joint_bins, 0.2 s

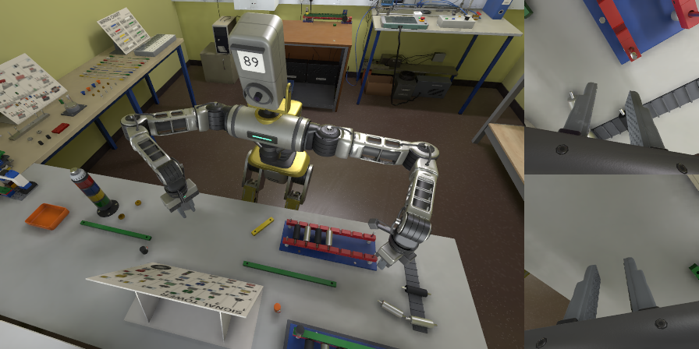R joints 102 48 -96 113 -82 90 -2, 400 -179 927, 0 0 -100, 92 -40 0, 28. L joints 90 97 -88 105 -90 92 -118, 324 498 897, 0 1 -100, -81 59 0, 33. Torso joints 341. Base. Camera 745 279 1665, -61 -28 -74, -37 93 -4

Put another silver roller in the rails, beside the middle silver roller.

128 128 128 128 128 128 128 65 126 122 127 118 127 125 133 76 128 128 128 128
